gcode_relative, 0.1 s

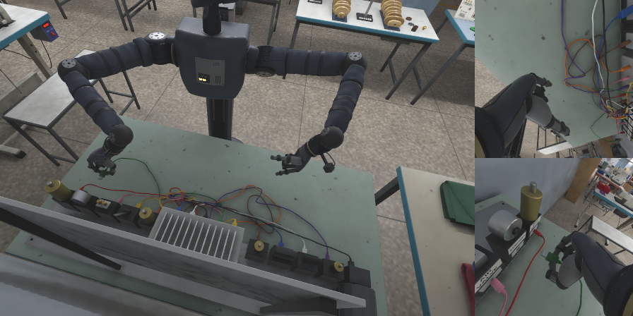R 561 -335 83, 25 -2 -97, -4 -100 1, 5, tips 19 32 107, 18 59 108, 7 45 62, -10 43 56, -22 41 51. L 466 314 155, 9 -94 -34, 3 -33 94, 71, tips 15 12 123, 15 -105 124, 7 -43 74, -10 -40 66, -22 -39 60. Base. Camera 944 188 862, -57 -3 -82, -12 99 5

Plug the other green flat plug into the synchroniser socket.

T1 G91 G1 X10.9 Y-1.9 Z-8.1 A0.0 B0.0 C-0.5 S0.0
T2 G91 G1 X0.0 Y0.0 Z0.0 A0.0 B0.0 C0.0 S70.6
